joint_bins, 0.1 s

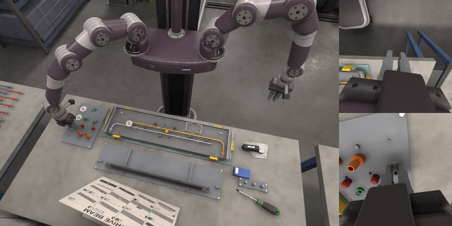R joints 49 74 25 46 0 36 -42, 378 -560 15, -1 0 -100, -11 -99 0, 15. L joints 73 36 22 104 1 18 90, 165 533 163, 0 -1 -100, 27 96 -1, 16. Torso joints 887. Base. Camera 805 87 1015, -49 -8 -87, -12 99 -2

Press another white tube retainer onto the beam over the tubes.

128 128 128 128 128 128 128 0 128 128 128 128 128 128 128 41 128 128 128 128
